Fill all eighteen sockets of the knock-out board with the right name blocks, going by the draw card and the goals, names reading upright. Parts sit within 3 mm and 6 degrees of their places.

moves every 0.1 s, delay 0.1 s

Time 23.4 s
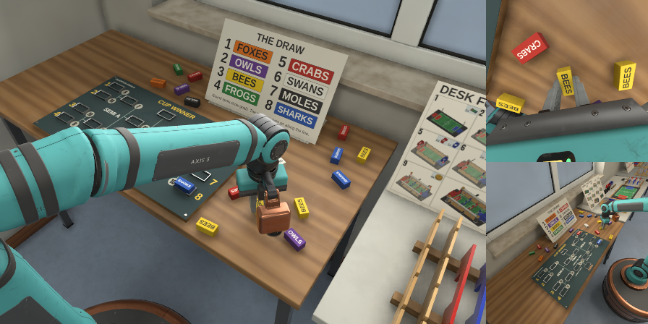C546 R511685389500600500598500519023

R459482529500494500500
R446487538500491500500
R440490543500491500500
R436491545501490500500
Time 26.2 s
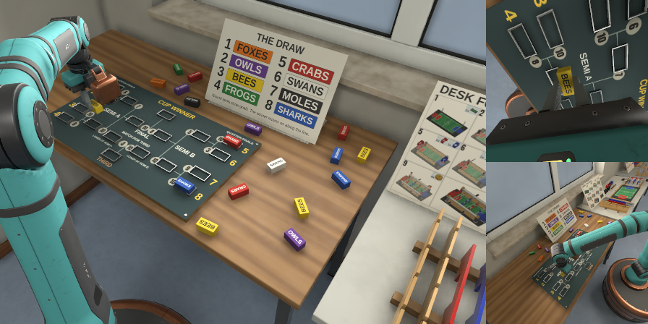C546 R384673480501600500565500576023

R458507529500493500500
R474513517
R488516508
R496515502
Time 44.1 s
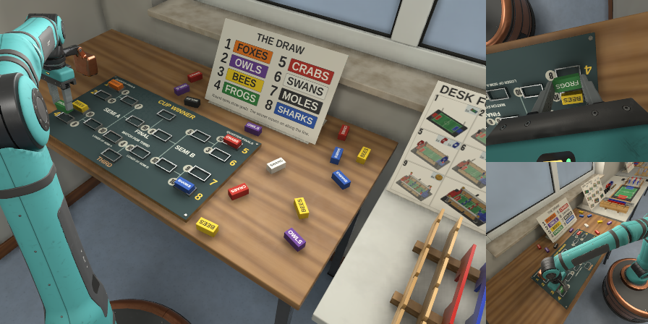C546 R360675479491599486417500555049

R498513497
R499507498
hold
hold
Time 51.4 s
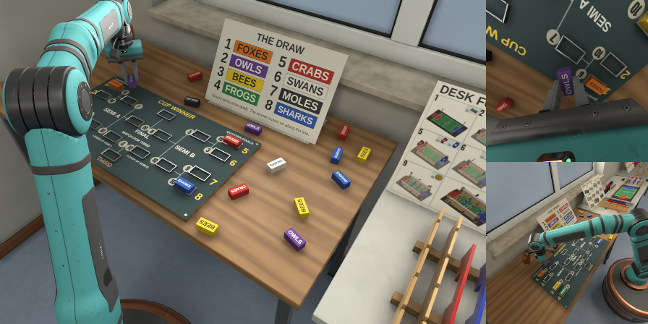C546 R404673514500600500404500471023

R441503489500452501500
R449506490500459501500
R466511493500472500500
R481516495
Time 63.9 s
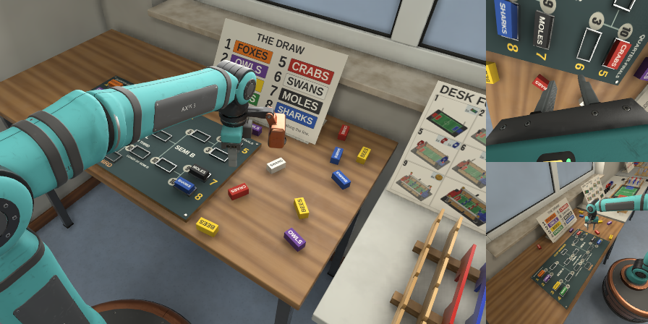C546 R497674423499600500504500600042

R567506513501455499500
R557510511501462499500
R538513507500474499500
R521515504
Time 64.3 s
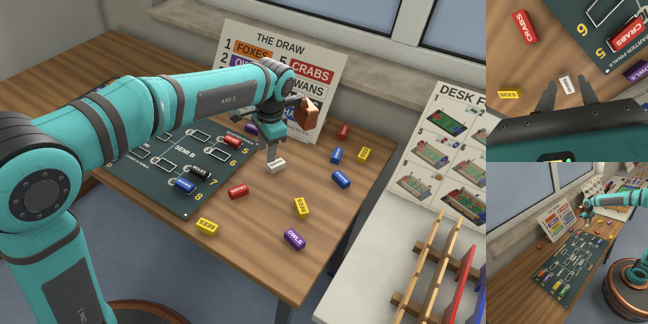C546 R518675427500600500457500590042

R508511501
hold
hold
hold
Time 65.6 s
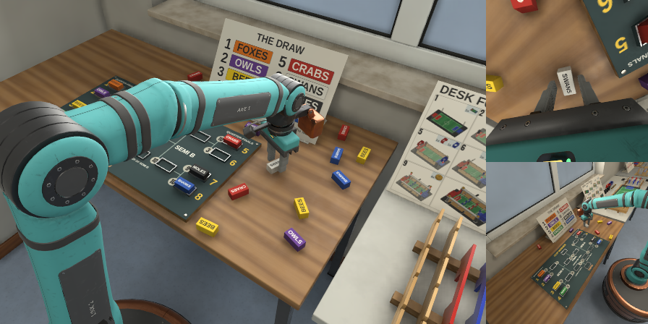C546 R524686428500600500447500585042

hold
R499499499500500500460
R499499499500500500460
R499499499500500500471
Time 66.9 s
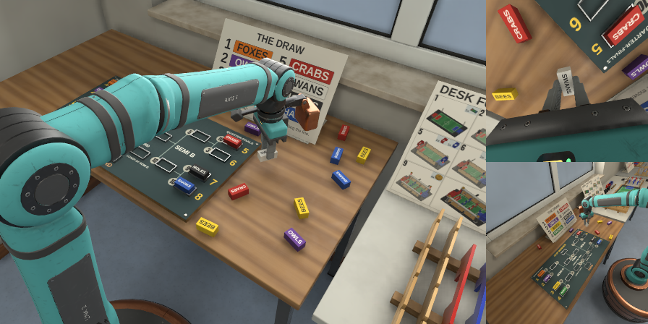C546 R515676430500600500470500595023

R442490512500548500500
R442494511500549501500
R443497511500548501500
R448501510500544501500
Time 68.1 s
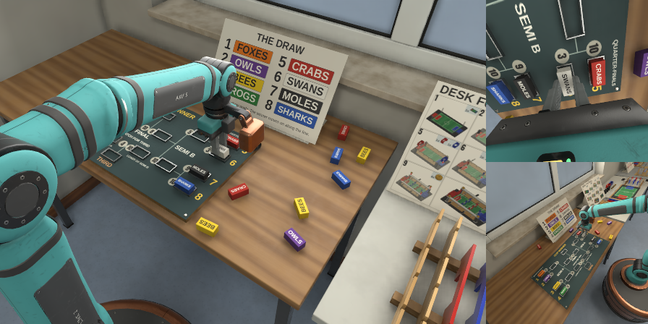C546 R484680437500600499558500582023

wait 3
R500500499
R500502498
R501507498
R500510498
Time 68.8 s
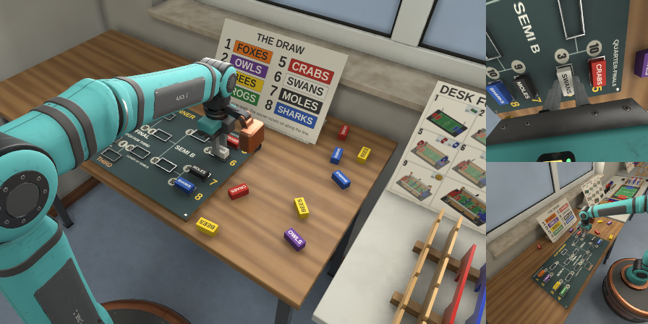C546 R484681437500600499558500582023

R500509499
hold
hold
hold
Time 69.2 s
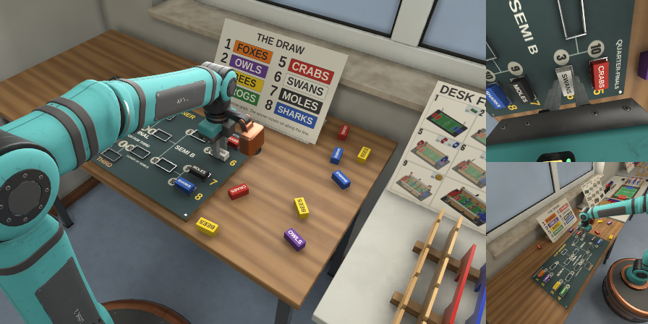C546 R484683437500600500558500582023

R500501499500500500519
hold
hold
hold
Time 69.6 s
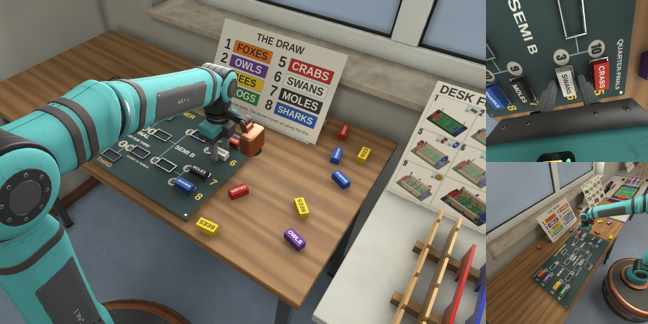C546 R484684437500600500558500582042

R500496499
R500488499
R503478499500501500500
R518475499500509500500
R536478499500518500500
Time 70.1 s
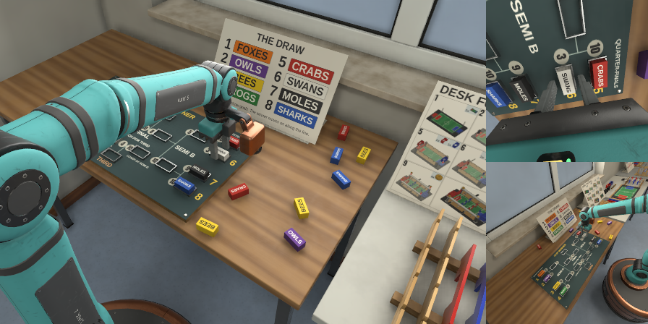C546 R484681437500600500558500582042

R555484500500526500500
R566488500500531500500
R571491500500533500500
R572492500500534499500
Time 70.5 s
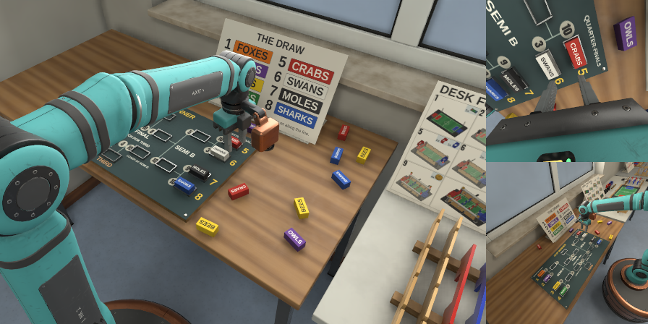C546 R497676437500600500574501567042

R572495500500535499500
R572496500500535499500
R573497500500535499500
R573498500500535500500
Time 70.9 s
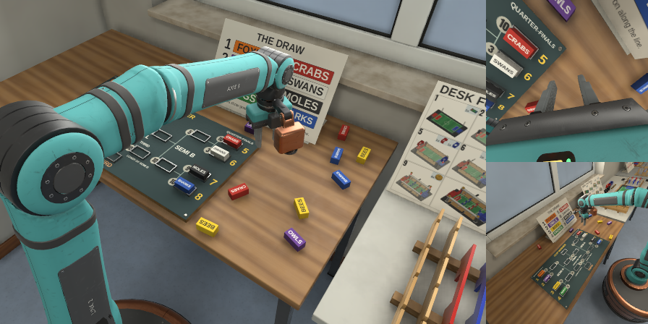C546 R519674438500600500593500536042

R573499500500535499500
R573500500500535499500
R573502500500535499500
R571504500500534500500
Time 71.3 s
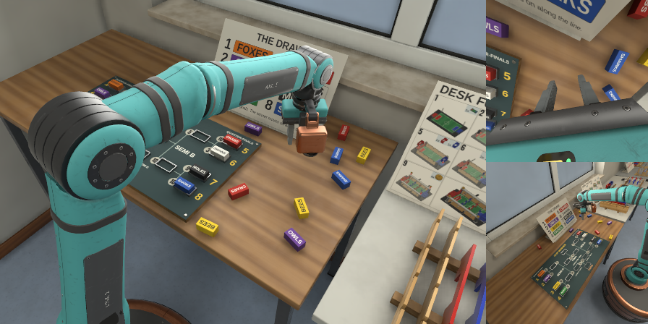C546 R542674438500600500600500499042

R565506500500531500500
R555508499500526500500
R537511499500518499500
R520513499
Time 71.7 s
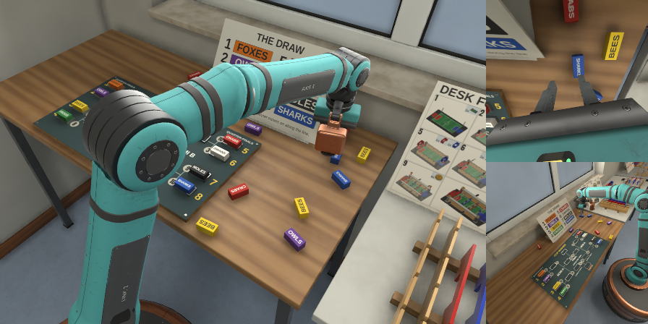C546 R563676438499600500594501465042

R508511500
hold
hold
hold
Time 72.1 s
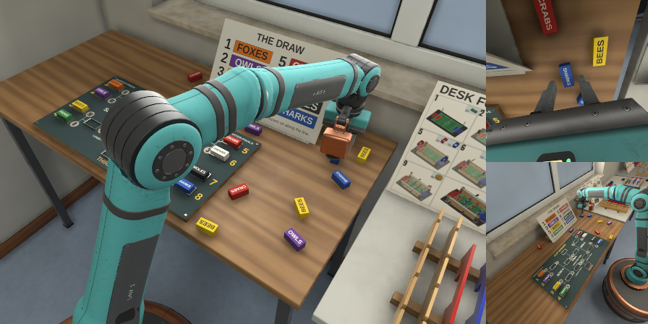C546 R568679438500600500590500457042

R499499499
hold
R499500499
R499508499
R499517499
R499520499
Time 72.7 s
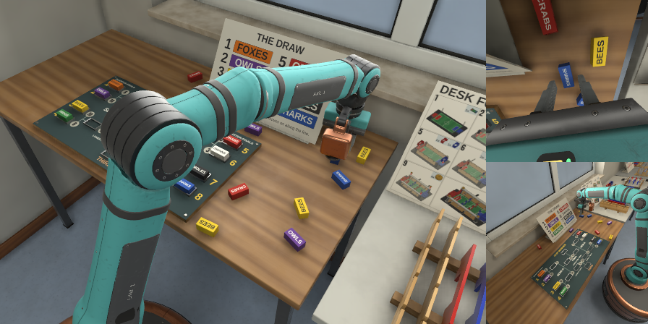C546 R568680438500600500590500457042

R499518499
R499511500
hold
hold
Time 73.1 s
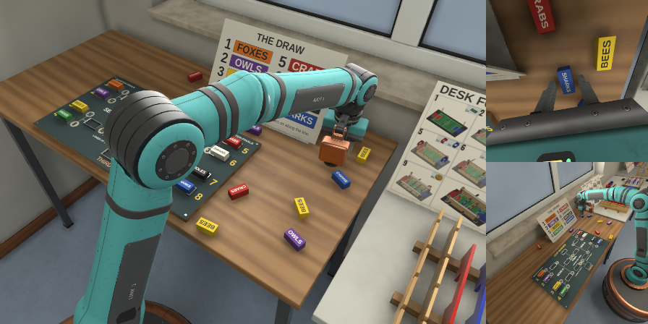C546 R568686438500600500590500457042

hold
hold
R500498499500500500460
R500498499500500500460
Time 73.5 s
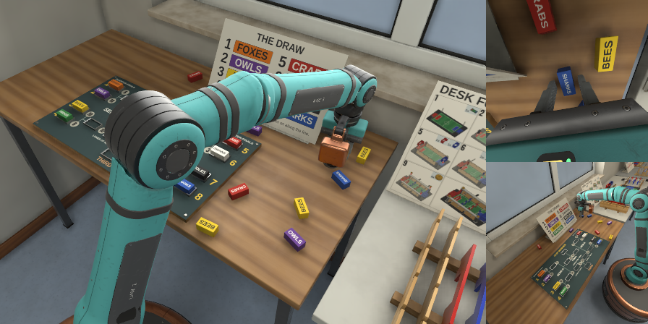C546 R568687438500600500590500457042

R499498499500500500462
hold
R499497500
R499485500
R497474499500499500500
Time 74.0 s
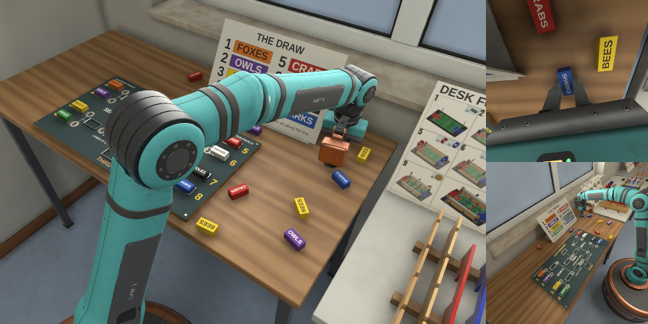C546 R568686438500600500590500457023

R481470498500494500500
R462475496500488500500
R443482494500482500500
R432486493500478500500
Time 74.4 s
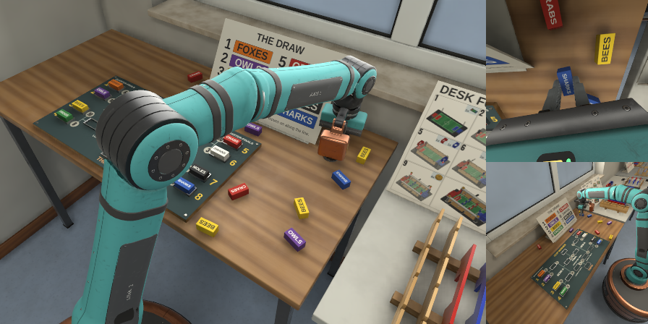C546 R564679438500600500592500462023

R427488493500476500500
R425490493500475500500
R424492493500475500500
R424493492500475501500
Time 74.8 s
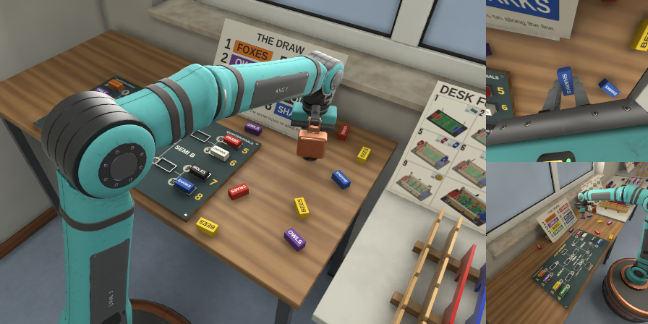C546 R543676436501600500599499485023

R424494492500475501500
R424495491500475501500
R424495492500475501500
R424496492500475501500
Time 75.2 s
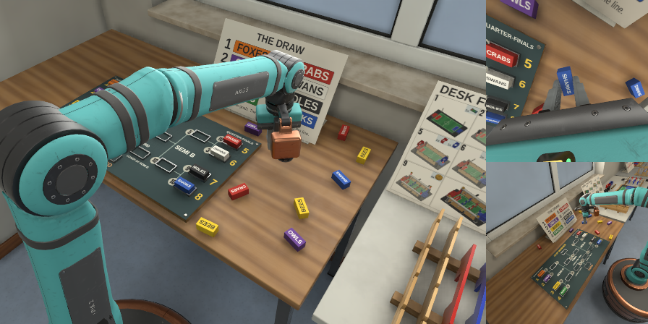C546 R520674434501600500599500511023

R424496492500475501500
R424496492500475500500
R424497492500475500500
R424497492500475501500
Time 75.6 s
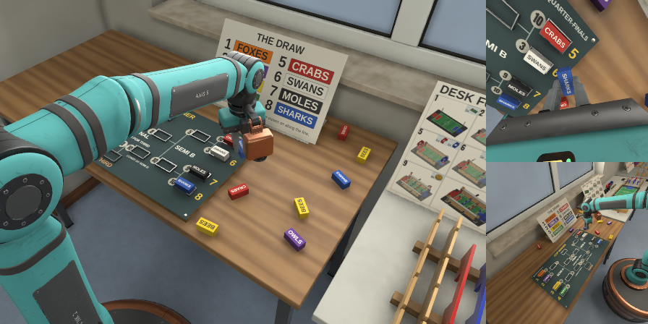C546 R497673431500600499593500537023

R424499492500475501500
R424499492500475501500
R424501492500475501500
R426502492500476501500
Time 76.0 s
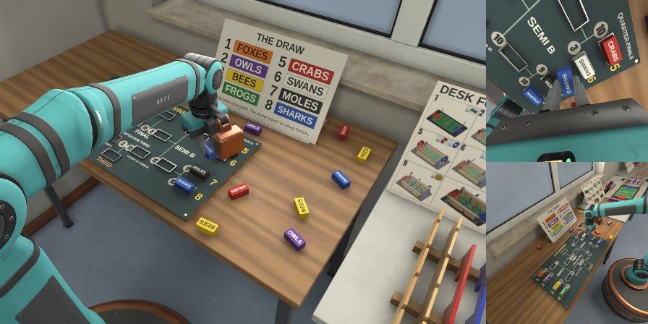C546 R474673429501600499580500560023

R433503493501478501500
R442505493501481501500
R461510495501487501500
R478516497
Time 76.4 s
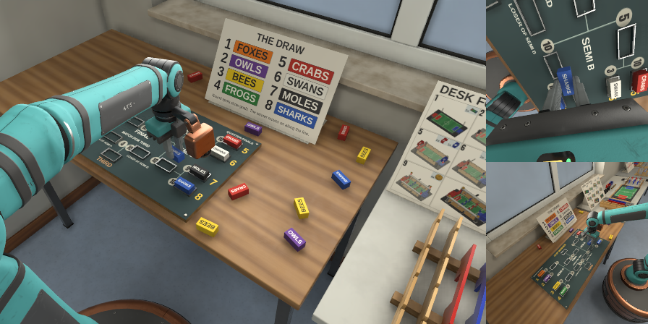C546 R452674427501600500563500578023

R491516499
R497513499
R499507499
hold
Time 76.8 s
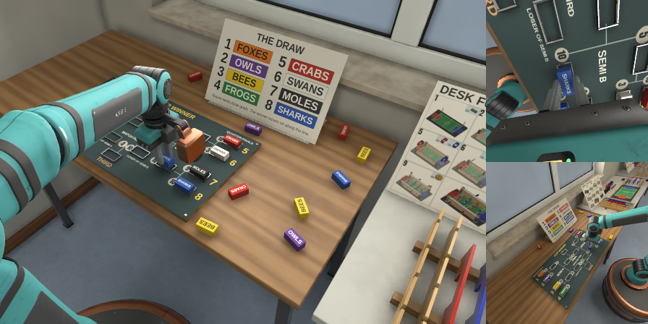C546 R447679426500600500558500582023

hold
hold
R500506499
R500512499
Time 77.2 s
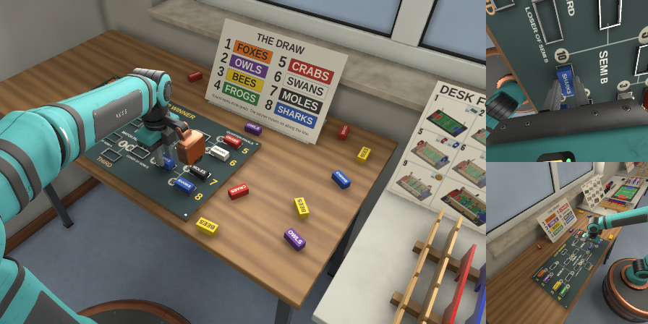C546 R447680426500600500558500582023

R500512499
hold
hold
hold
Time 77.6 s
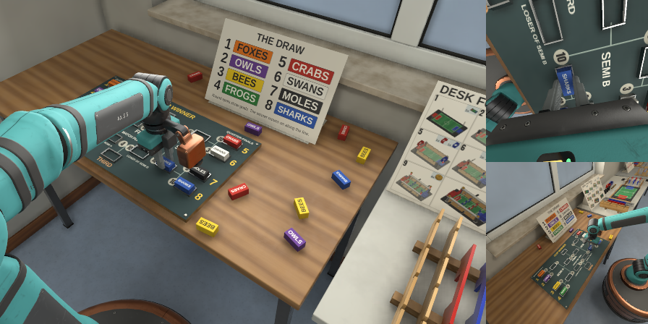C546 R447683426500600500558500582023

R500501498500500500519
hold
hold
hold
R500497499
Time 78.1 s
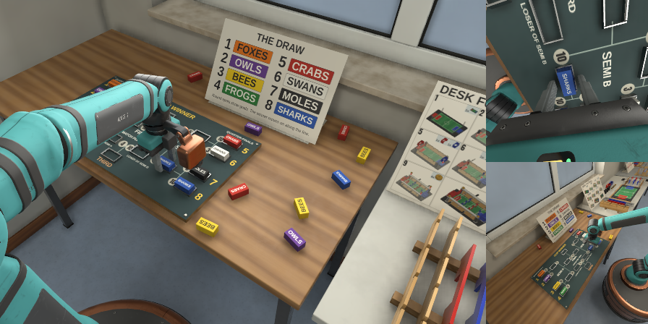C546 R447684426500600500558500582042

R500488499
R501479497
R509475485500499500500
R518477470500498500500
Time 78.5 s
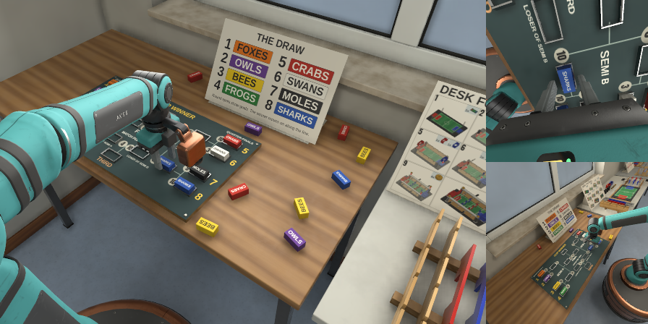C546 R447680426500600500558500582042

R527481456500497500500
R533486447500497500500
R535490442500497500500
R537494440500497499500
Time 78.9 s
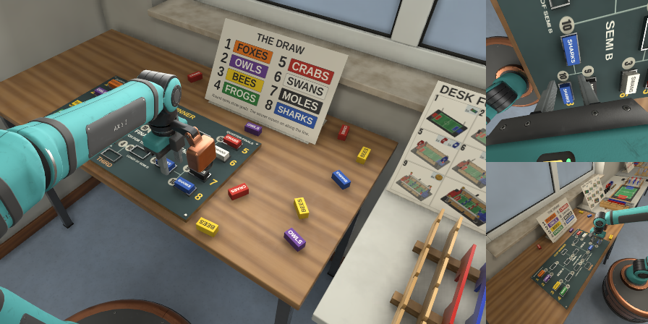C546 R455675413500600500555500583042

R537496439499497499500
R537498439499497499500
R537500439499497499500
R536504440499497499500
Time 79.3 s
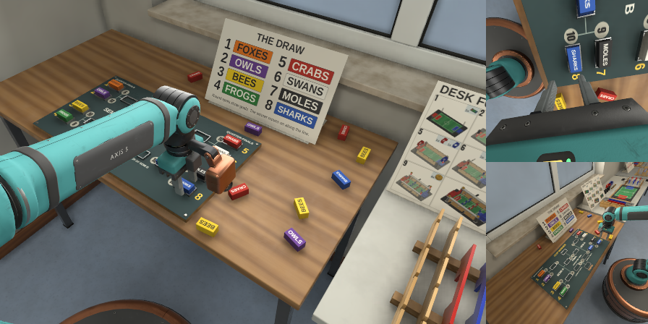C546 R467674395500600500553500585042

R533506446499497499500
R528509454
R519512469
R510514482
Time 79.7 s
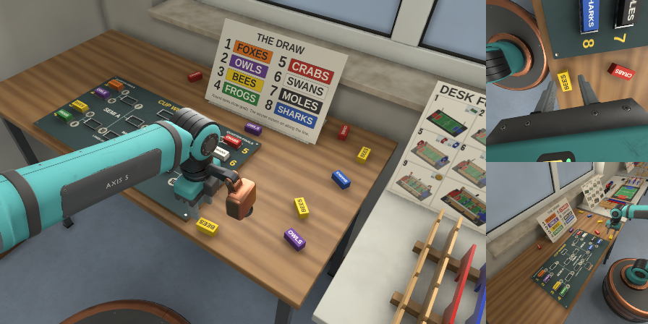C546 R477676379500600500550500586042

R504512492
hold
hold
hold
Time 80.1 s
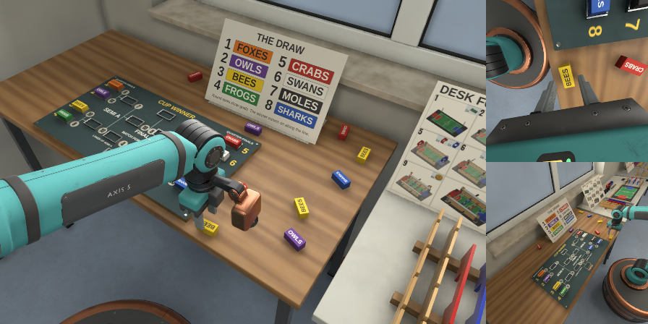C546 R479679377500600500550500587042

hold
R500509499500499500500
R500518499
R500522499
R500519499
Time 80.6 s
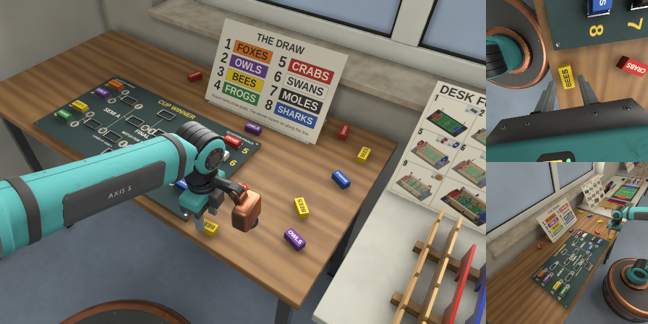C546 R479681376500600500550500587042

R500511499
hold
hold
hold
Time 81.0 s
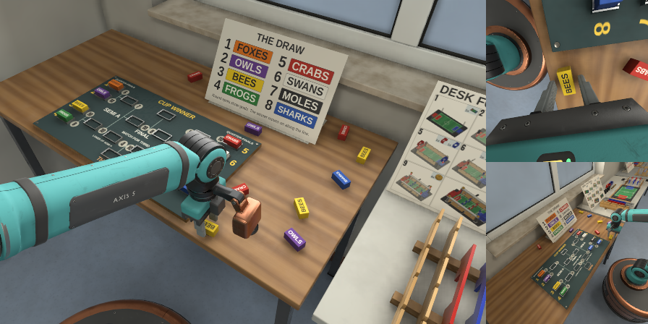C546 R479686376500600499549500587042

hold
R499499499500500500460
R499499499500500500460
R499499499500500500462
hold
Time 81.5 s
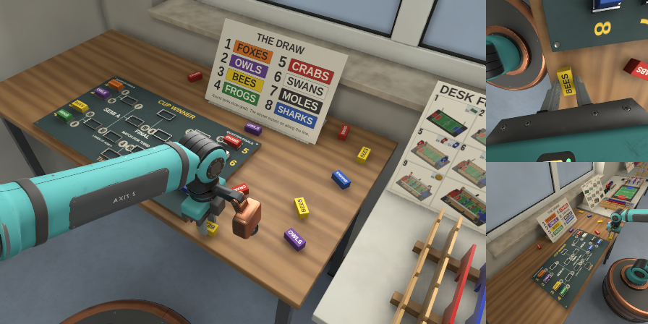C546 R479686376500600499549500587023

R500492500
R500479500
R493470507501493500500
R479470519501481500500
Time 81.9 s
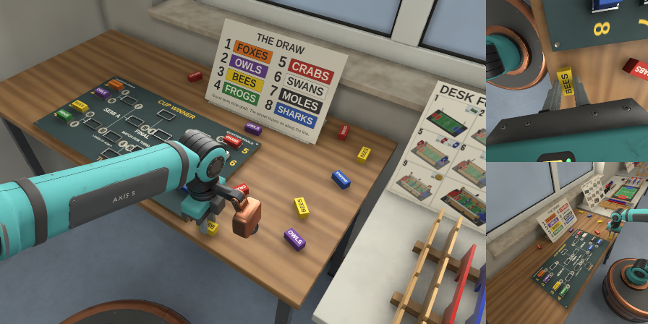C546 R479685376500600499549500587023

R465475533500469500500
R455481544500460500500
R449484550500455501500
R446487552501452501500
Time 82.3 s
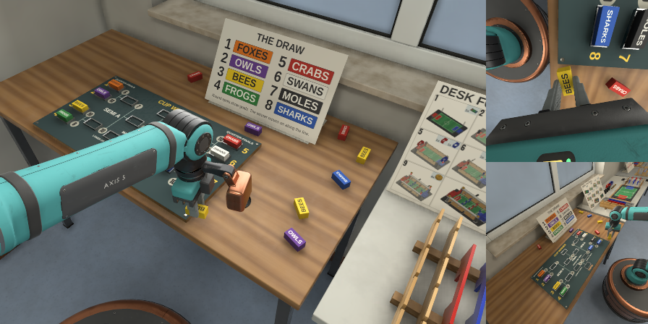C546 R471677384501600499526500597023

R445489553501450501500
R444491554501450501500
R444492554500450501500
R444494555500450501500
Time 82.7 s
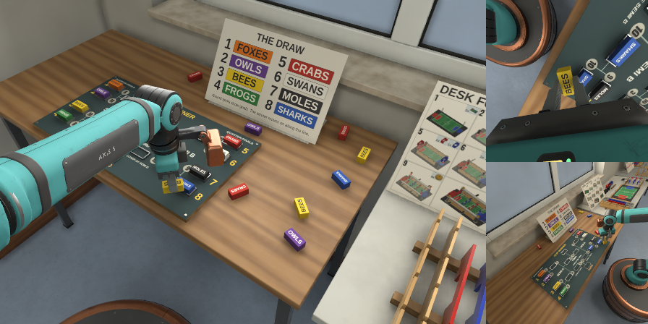C546 R455673400501600500475501597023

R444495554500450501500
R443496554501450502500
R443496554501450502500
R443496554500450501500
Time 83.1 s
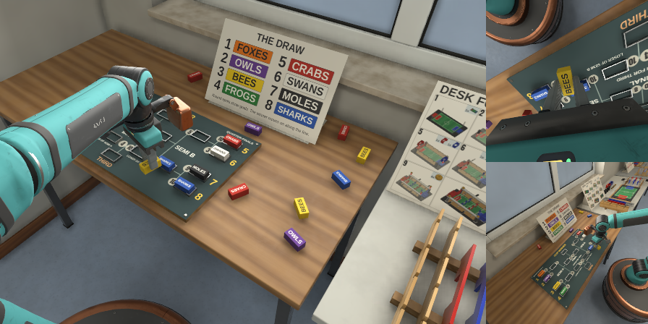C546 R438671417501600499430501571023

R444497555500450501500
R444498555500450501500
R444499555500450501500
R444500554501450501500
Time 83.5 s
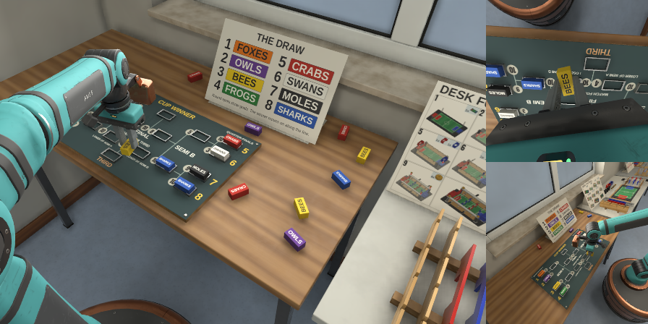C546 R421671433501600499403501526023

R444501554501450501500
R445502554501450501500
R445504554500450501500
R445507554500450501500
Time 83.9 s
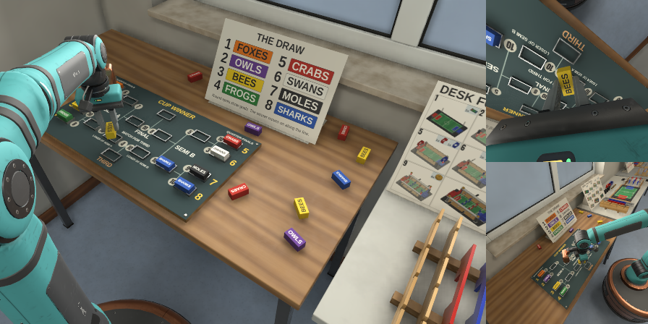C546 R404671450501600500404501473023

R448509551500453501500
R454510545500458501500
R465512534500468501500
R479516521500480501500
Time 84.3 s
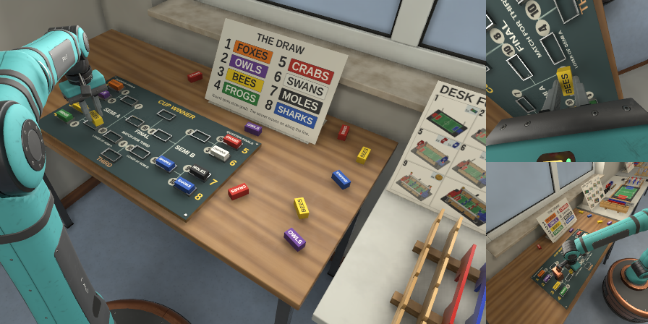C546 R388673466501600500429500430023

R489518509
R496515503
R499510500
hold
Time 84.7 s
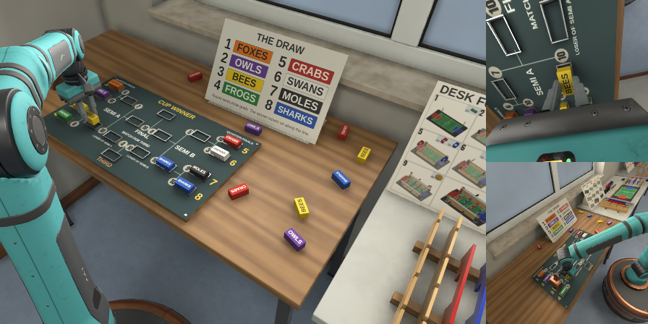C546 R383679471500600499442499419023

hold
hold
hold
R500500499
R499502500
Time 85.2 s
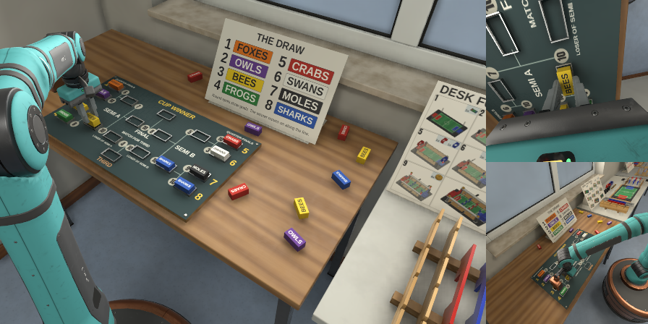C546 R383680471500600500442500419023

R499507500
R499510499
R500509499
hold
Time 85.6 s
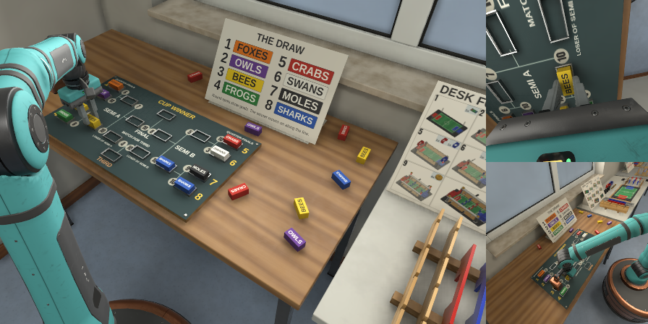C546 R383682471500600500442499419023

hold
hold
R499501499501500500519
hold
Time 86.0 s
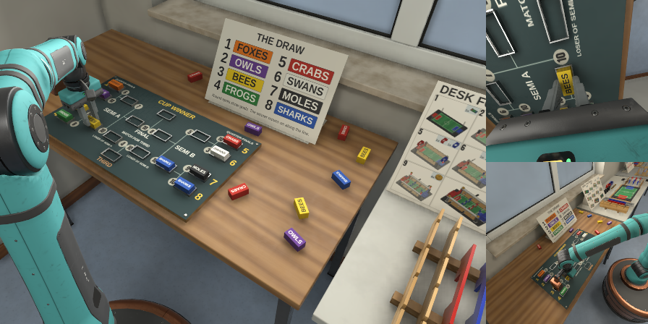C546 R383683471500600500442500418027

hold
hold
R500492499
R500482499
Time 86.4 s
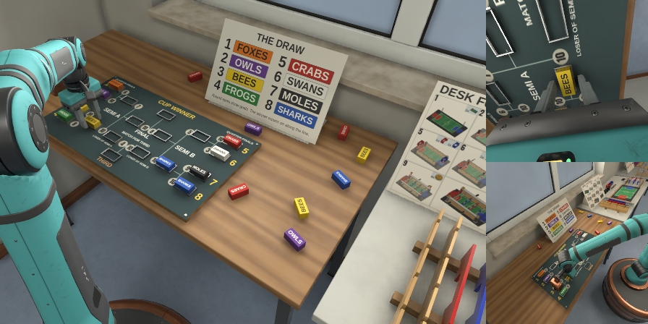C546 R383684471500600500442500418042

R511476499
R530477498500499500500
R550483497
R565487496
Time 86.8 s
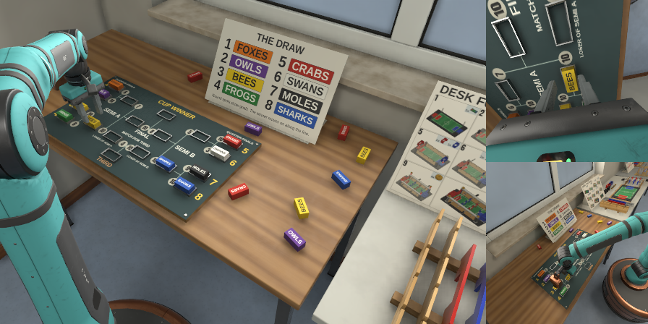C546 R387678471500600500442500418042

R572490496
R576492496
R577493496
R578494496
